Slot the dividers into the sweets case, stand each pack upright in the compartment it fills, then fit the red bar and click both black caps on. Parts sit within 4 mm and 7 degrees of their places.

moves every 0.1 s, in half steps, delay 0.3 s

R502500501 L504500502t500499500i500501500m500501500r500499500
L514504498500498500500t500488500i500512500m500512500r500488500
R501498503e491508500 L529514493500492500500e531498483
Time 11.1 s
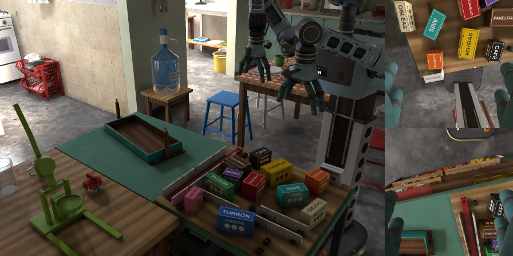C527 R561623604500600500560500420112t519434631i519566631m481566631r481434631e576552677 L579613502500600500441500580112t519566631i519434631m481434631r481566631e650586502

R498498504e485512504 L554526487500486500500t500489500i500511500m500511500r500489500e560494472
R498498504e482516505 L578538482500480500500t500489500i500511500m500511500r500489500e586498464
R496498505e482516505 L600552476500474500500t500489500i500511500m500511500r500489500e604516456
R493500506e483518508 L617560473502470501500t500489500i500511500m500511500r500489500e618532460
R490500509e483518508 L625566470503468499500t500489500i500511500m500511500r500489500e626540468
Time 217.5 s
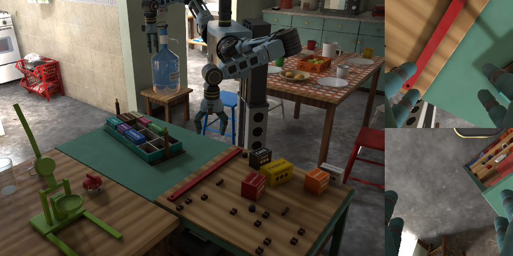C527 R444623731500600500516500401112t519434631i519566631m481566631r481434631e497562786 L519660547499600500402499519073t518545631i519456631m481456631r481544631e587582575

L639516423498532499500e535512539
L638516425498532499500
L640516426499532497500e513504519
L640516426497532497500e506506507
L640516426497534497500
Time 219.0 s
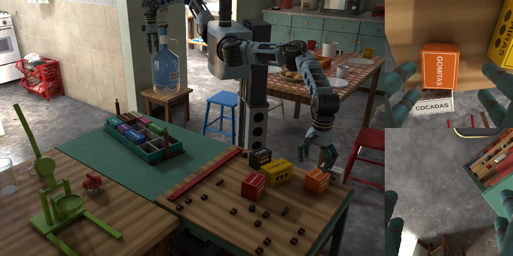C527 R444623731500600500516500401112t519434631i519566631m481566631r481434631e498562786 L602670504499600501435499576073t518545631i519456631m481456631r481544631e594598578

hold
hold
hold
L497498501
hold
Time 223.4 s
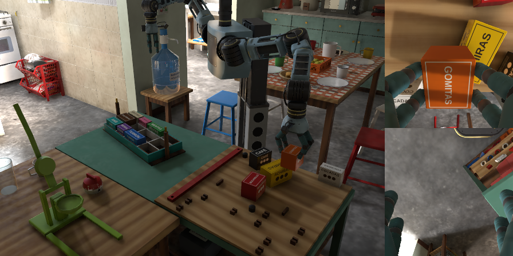C527 R444623731500600500516500401112t519434631i519566631m481566631r481434631e497562786 L575661515502600499421502562050t519532630i519466631m481466631r481533631e597584586

L366478576504466500500e474478480
L366478576504468502500
L367478579504468502500
L369478580502468501500
L370478583503466499500
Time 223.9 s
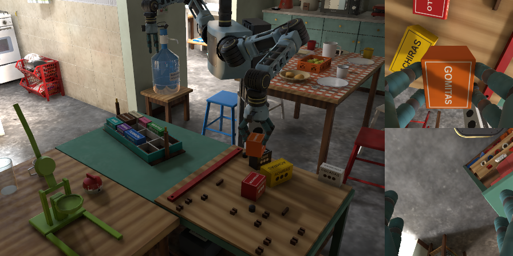C527 R444623731500600500516500401112t519434631i519566631m481566631r481434631e497562786 L545656530504600501409504540050t519532630i519466631m481466631r481533631e591577583

L372478583503466499500
L373478586504468502500
L374478587504468502500e431522439
L376478588504468502500e424536434
L377478590504466500500
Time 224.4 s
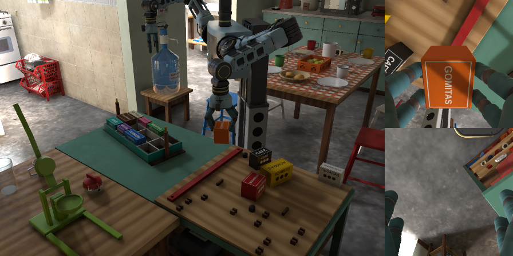C527 R444623731500600500516500401112t519434631i519566631m481566631r481434631e497562786 L514651549506600503401505514050t519532630i519466631m481466631r481533631e580574573

L376478592504466502500
L378480593504466502500
L379486596504468502500
L382496594504466500500e336702465
L384512595504466500500e332690500
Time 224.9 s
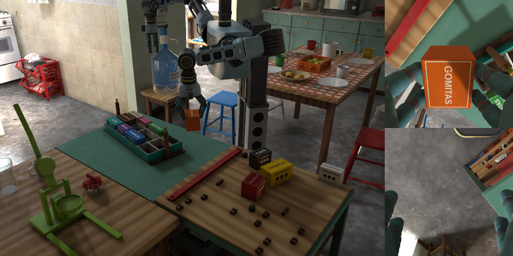C527 R444623731500600500516500401112t519434631i519566631m481566631r481434631e498562786 L489646566505600505400506492050t519532630i519466631m481466631r481533631e559586558

L385526598504468502500e339624528
L387536603502470501500e359556536
L389540604502470501500e374526543
L390540600501468503500e381522552
L393542599501468503500
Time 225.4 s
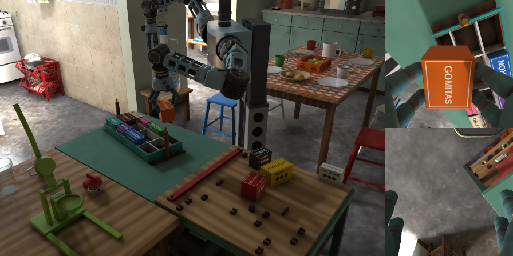C527 R444623731500600500516500401112t519434631i519566631m481566631r481434631e498562786 L463649586505599509406507468050t519532630i519466631m481466631r481533631e525618556

L398542597501470503500
L408542591501474503500
L428546575501478503500
L447550555501484503500
L470552533
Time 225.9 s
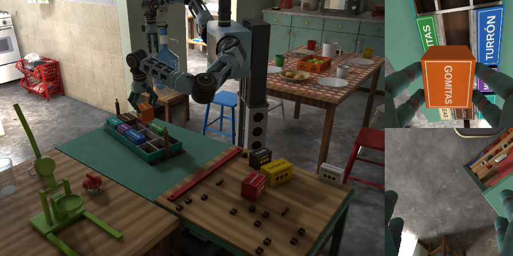C527 R444623731500600500516500401112t519434631i519566631m481566631r481434631e498562786 L439658607503599511416509447050t519532630i519466631m481466631r481533631e501624570

L489548515
L498532504
hold
hold
hold
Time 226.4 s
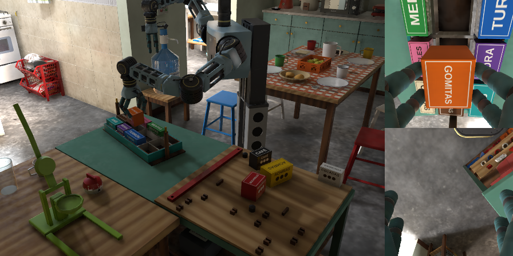C527 R444623731500600500516500401112t519434631i519566631m481566631r481434631e498562786 L429669617502599511421509439050t519532630i519466631m481466631r481533631e496628576

hold
hold
L503498499
L503498497
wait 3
L503504499
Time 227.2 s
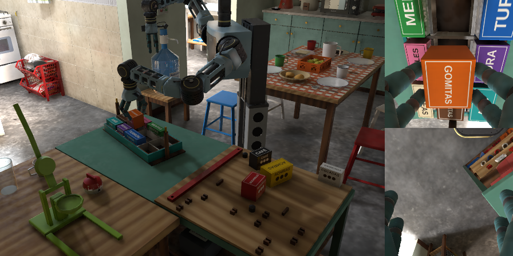C527 R444623731500600500516500401112t519434631i519566631m481566631r481434631e498562786 L429670616501599511421508440050t519532630i519466631m481466631r481533631e496628576

L503510497
L504514495
L502514495
L501510492
L500508489499498502500
L501510494495498502500
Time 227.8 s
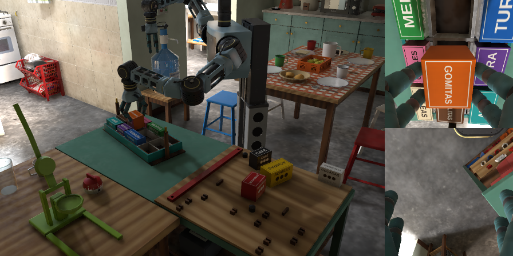C527 R444623731500600500516500401112t519434631i519566631m481566631r481434631e498562786 L429672616501599511421508440050t519532630i519466631m481466631r481533631e497629576

L502514501488498501500
L503518512484500502500
L504518515482500501500
L503514512487500501500
L504510506
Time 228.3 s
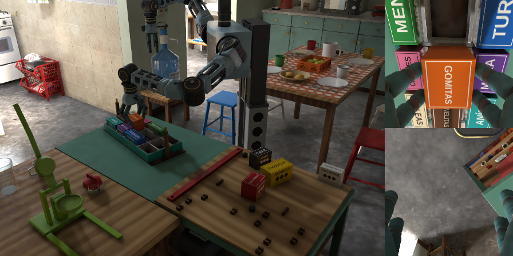C527 R444623731500600500516500401112t519434631i519566631m481566631r481434631e498562786 L429675615501600507421505439050t519532630i519466631m481466631r481533631e496629576

hold
L504502502
hold
hold
Lt500493499i500513498m500512498r500489498
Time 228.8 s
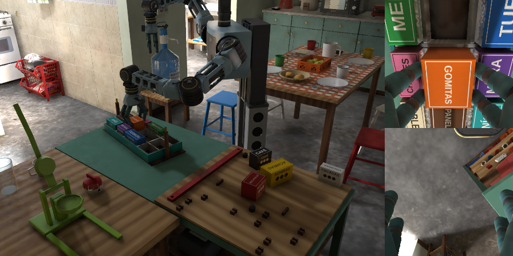C527 R444623731500600500516500401112t519434631i519566631m481566631r481434631e498562786 L429678617500600500421500438050t519532630i519466631m481466631r481533631e495630578

L503496499t500501500i500501500m500501500r500501500
Lt500502500i500498500m500498500r500502500
L503494499t500503500i500496500m500496500r500503500
L503480497t500505500i500494500m500494500r500505500
L508462492500498500500t500506500i500494500m500494500r500505500
L521450481500492500500t500504500i500497500m500497500
L538448462500486500500r500502500
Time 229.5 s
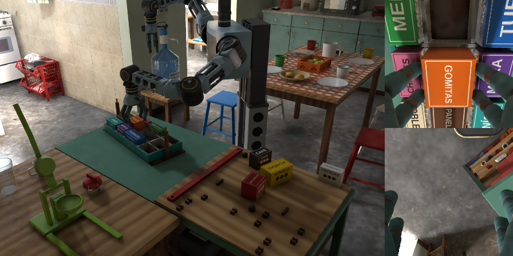C527 R444623731500600500516500401112t519434631i519566631m481566631r481434631e498562786 L430676616500600500421500438060t519538631i519461631m481461631r481538631e495630578

L561452440500478500500i500501500
L579456419500472500500
L594458406501466498500
L600458397501464498500
L602460396499462497500
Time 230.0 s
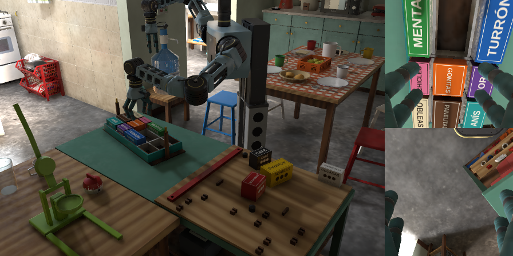C527 R444623731500600500516500401112t519434631i519566631m481566631r481434631e498562786 L439666607499600500429499430065t519540631i519459631m481459631r481540631e504626568

L602460396500462496500
L602464396500462496500
L603468395501462498500
L606482394501462498500
L606496394501462498500
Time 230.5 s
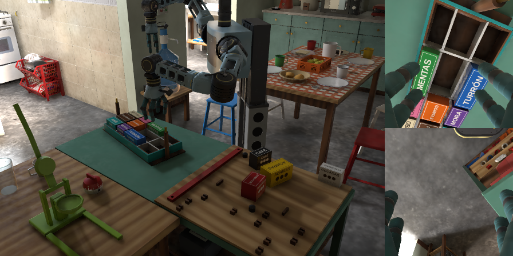C527 R444623731500600500516500401112t519434631i519566631m481566631r481434631e498562786 L460657585499600500452500412065t519540631i519460631m481459631r481540631e530615555

L606510394499462497500
L606516394499462497500e607410534
L605520395499462497500e592424540
L605520395500460500500e582444543
L605520395500460500500
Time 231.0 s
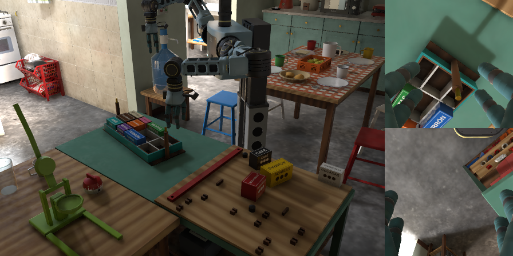C527 R444623731500600500516500401112t519434631i519566631m481566631r481434631e498562786 L486658559500600500481500402065t519540631i519460631m481459631r481540631e559592556

L605520395498462499500
L605522395498462499500
L605522395498462499500
L603522395498462499500
L603520395498462499500
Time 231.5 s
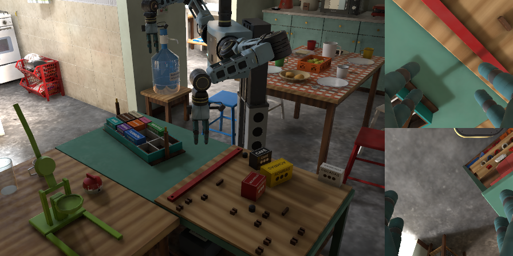C527 R444623731500600500516500401112t519434631i519566631m481566631r481434631e498562786 L507662538499600501508501400065t519540631i519460631m481459631r481540631e574582565

L602520398498462499500e510510502
L599520404498464499500e504518495
L588518414499468497500e500522491
L576516426497474497500
L557512444497480497500
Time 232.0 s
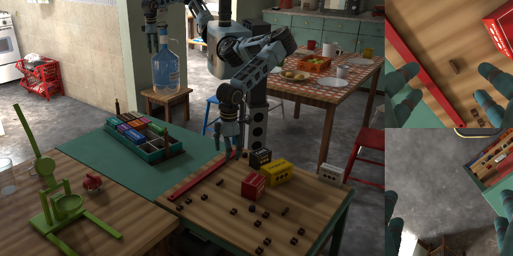C527 R444623731500600500516500401112t519434631i519566631m481566631r481434631e497562786 L529667515499600501537501407065t519540631i519460631m481459631r481540631e577582567

L539508460498486499500
L523504477498492499500
hold
hold
hold
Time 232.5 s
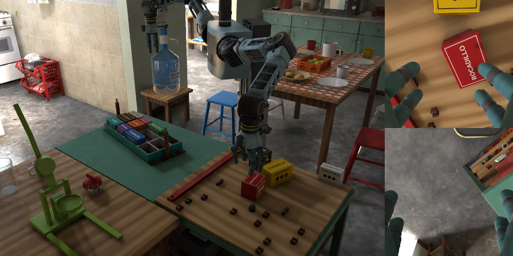C527 R444623731500600500516500401112t519434631i519566631m481566631r481434631e497562786 L542670503500600501551501414065t519540631i519460631m481459631r481540631e576586565

hold
hold
hold
L498498504
hold
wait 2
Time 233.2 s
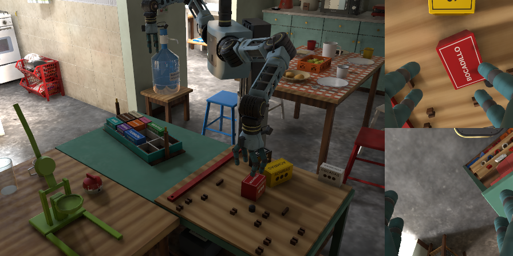C527 R444623731500600500516500401112t519434631i519566631m481566631r481434631e497562786 L542670502500600500551500414065t519540631i519460631m481459631r481540631e576586565

B499500500
B491497500
L503498503 B478492501
B463486501
B453482501
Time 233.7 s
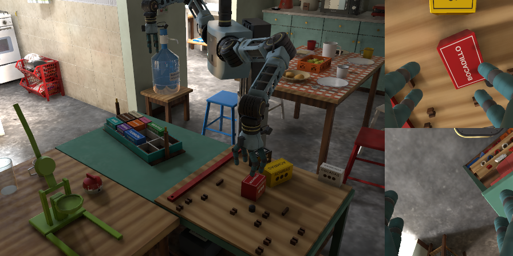C527 R444623731500600500516500401112t519434631i519566631m481566631r481434631e499562786 L542671503500600500551500414065t519540631i519460631m481459631r481540631e577586565

B450481501
B454483502
B463486501
B477492500
hold
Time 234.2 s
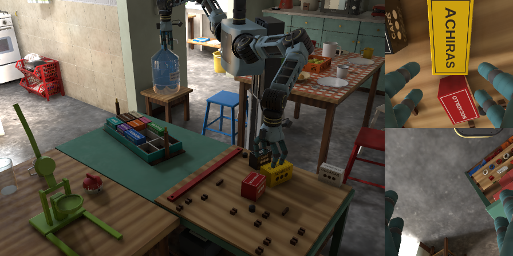C527 R468623745499600499517499401112t519434631i519566631m481566631r481434631e520562798 L567669517499600500551500414065t519540631i519460631m481459631r481540631e599586578

hold
hold
hold
hold
hold
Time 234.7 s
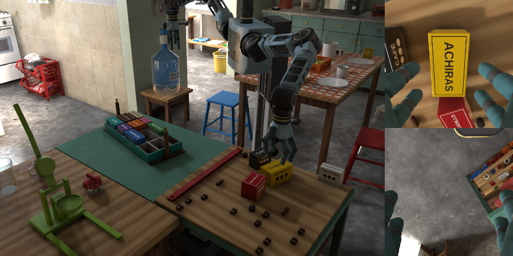C527 R471623746500600500517500401112t519434631i519566631m481566631r481434631e525561801 L570671518500600500551500414065t519540631i519460631m481459631r481540631e604586581

hold
hold
L499514502t500503500i500497500m500497500r500503500
L501530503500498500500t500504500i500496500m500496500r500504500
L501544503
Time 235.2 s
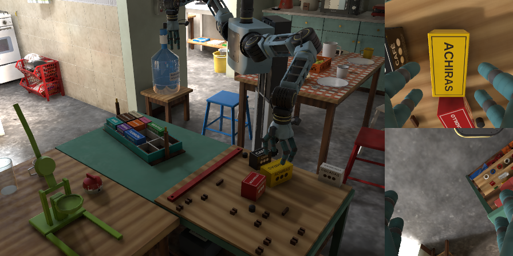C527 R472623746500600500517500401112t519434631i519566631m481566631r481434631e525562801 L570670519500600500551500414065t519540631i519460631m481459631r481540631e604586581

L502548501
L502544501
L502534501
L501518503
hold
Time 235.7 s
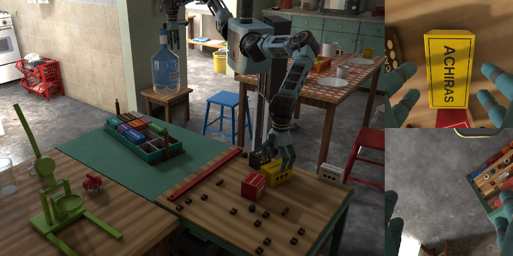C527 R472623746500600500517500401112t519434631i519566631m481566631r481434631e525562801 L570679519500600501552500415072t519544631i519456631m481456631r481544631e602589578

hold
hold
hold
Lt500493500i500506500m500506500r500493500
Lt500487500i500512500m500512500r500487500
Lt500487500i500512500m500512500r500487500
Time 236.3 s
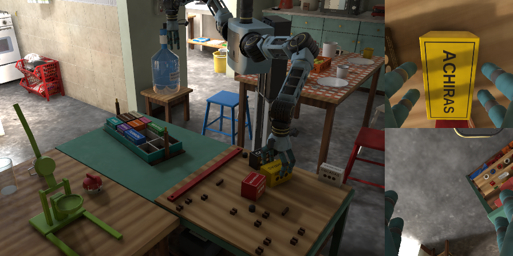C527 R472623746500600500517500401112t519434631i519566631m481566631r481434631e525562801 L570682519500600500552500414072t519544631i519456631m481456631r481544631e601590578

Lt500498500i500503500m500503500r500497500
Lt500494500i500511499m500510499r500490499
Lt500487498i500521496m500521496r500480496
Lt500482496i500527493m500527493r500474493
hold
L501496503m500525494
L498478504t500485497r500476494
L492458508500502500500i500525494m500524494
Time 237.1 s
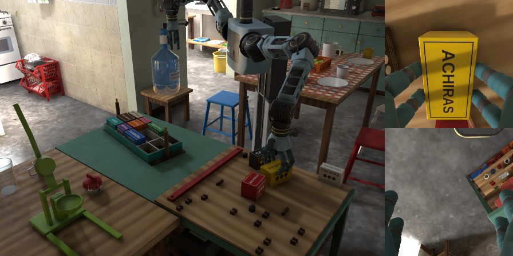C527 R472623746500600500517500401112t519434631i519566631m481566631r481434631e525562801 L570682519500600500552500414050t519532630i519466631m481466631r481533631e601590578

L477432518500508500500r500477494
L458418532498516499500e518472519
L439416545498522499500
L420426557497528501500
L403450567499532502500
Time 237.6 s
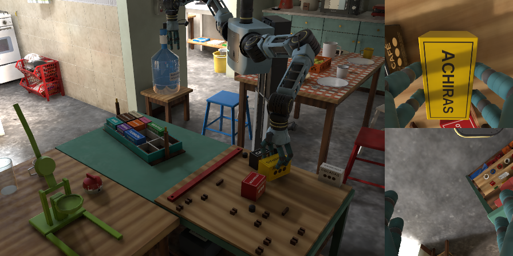C527 R472623746500600500517500401112t519434631i519566631m481566631r481434631e525562801 L566672521500600500548500412050t519532630i519466631m481466631r481533631e603585580

L388470575499538502500
L379484580499540502500
L376488583499542502500e466520474
L377490586499542502500
L377490586499542502500t500486497i500524494m500523494
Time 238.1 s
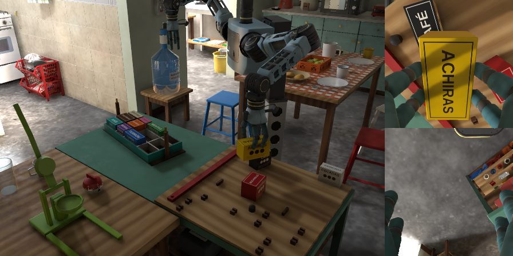C527 R471623746500600500517500401112t519434631i519566631m481566631r481434631e525561801 L542662536500600497522497402050t519532630i519466631m481466631r481533631e602582581

L378490584499542502500
L378490584498542504500
L376490583498542504500
L378490584498542504500
L378490584500542504500
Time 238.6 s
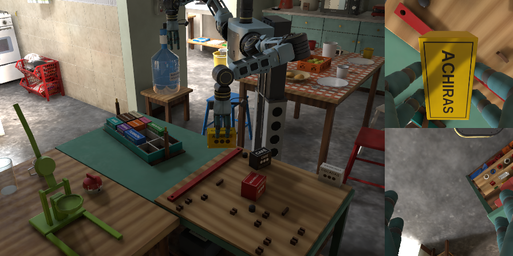C527 R471623746500600500517500401112t519434631i519566631m481566631r481434631e525561801 L514660554499600496490496401050t519532630i519466631m481466631r481533631e590590573

L378490584500542504500
L376492583498540504500
L378492584498540504500e370580517
L378496584498542504500
L378500584498542505500
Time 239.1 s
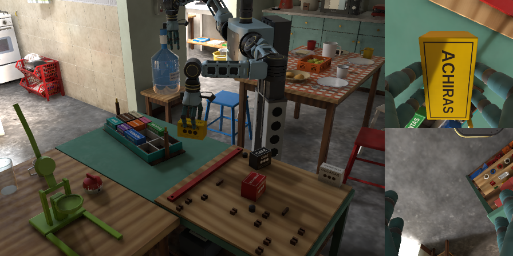C527 R471623746500600500517500401112t519434631i519566631m481566631r481434631e525561801 L486658572496600497459496409050t519532630i519466631m481466631r481533631e567609569

L378506584498542505500
L381510583498540505500
L390512576498538504500
L403516567498534504500
L425526550500526504500
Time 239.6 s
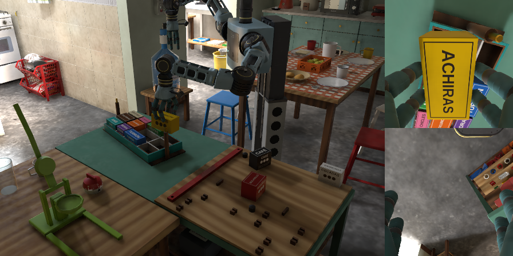C527 R471623746500600500517500401112t519434631i519566631m481566631r481434631e525561801 L461659588493600498435494424050t519532630i519466631m481466631r481533631e539620578

L447538536500518504500
L472544518498510504500
L490546507498504504500
L501532498
hold
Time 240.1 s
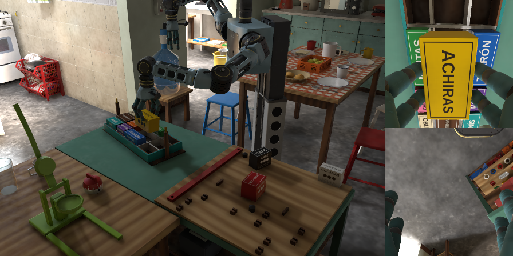C527 R471623747500600500517500401112t519434631i519566631m481566631r481434631e525561801 L445666599492600500422494438050t519532630i519466631m481466631r481533631e524622589

hold
hold
hold
hold
hold
L504498500
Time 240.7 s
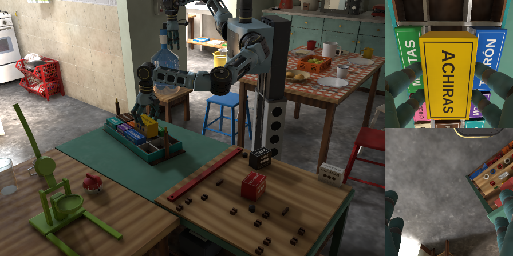C527 R471623747500600500517500401112t519434631i519566631m481566631r481434631e525561801 L444670599491600499422493438050t519532630i519466631m481466631r481533631e525624589

L505498498
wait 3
L501502498498500499500
L502508496
L502512496498500499500
L503512497498500499500
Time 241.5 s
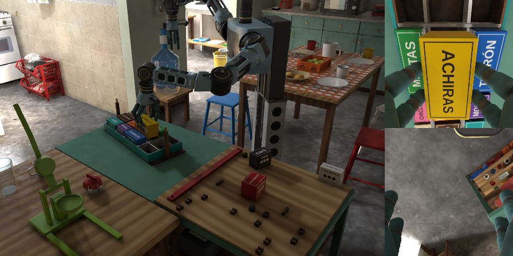C527 R471623747500600500517500401112t519434631i519566631m481566631r481434631e525561801 L445670598491600499422493438050t519532630i519466631m481466631r481533631e525624589

L509510500
L513506499
L509510500500500496500
L501514498501500492500
L494520499501500487500
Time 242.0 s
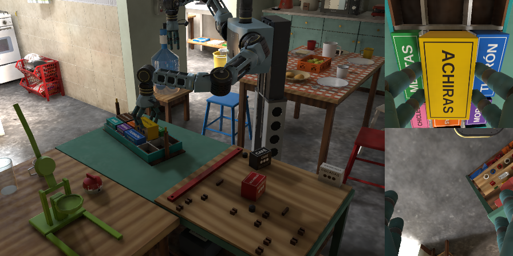C527 R471623747500600500517500401112t519434631i519566631m481566631r481434631e525561801 L445673598492600498422492438050t519532630i519466631m481466631r481533631e526625589

L490520498500500485500
L492518499
L497512501
L502504501
L504500502500500500500
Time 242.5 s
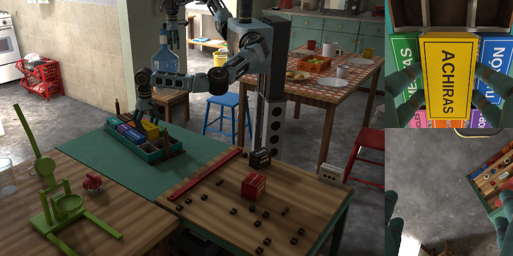C527 R471623747500600500517500401112t519434631i519566631m481566631r481434631e525561801 L444677598500600499421499439050t519532630i519466631m481466631r481533631e521624594

hold
hold
hold
Lt500493499i500513498m500512498r500488498
L503496499t500501500i500501500m500500501r500499500
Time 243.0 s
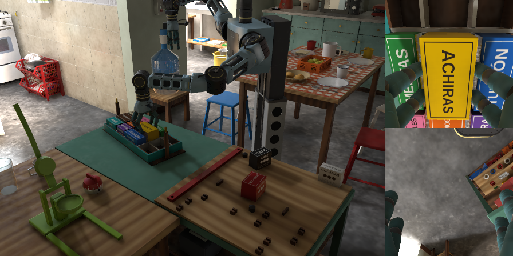C527 R471623747500600500517500401112t519434631i519566631m481566631r481434631e525561801 L444678598501600499421500439050t519532630i519466631m481466631r481533631e520625594

Lt500502500i500498500m500498500r500502500
L503492499t500504500i500496500m500496500r500504500
L504478500t500506500i500495500m500495500r500506500
L512460497500496500500t500506500i500495500m500495500r500506500
L529452489500490500500t500503500i500497500m500498500r500504500
L551454479500482500500i500499500r500501500
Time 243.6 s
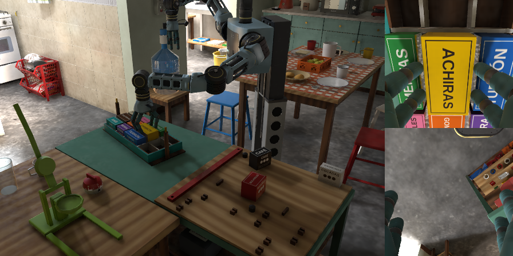C527 R471623747500600500517500401112t519434631i519566631m481566631r481434631e525561801 L444677598501600499421500439059t519537631i519462631m481462631r481537631e520624594

L581466464500472500500
L608476449500462500500
L628484438501454498500
L638486434503450499500
L643492434503448497500
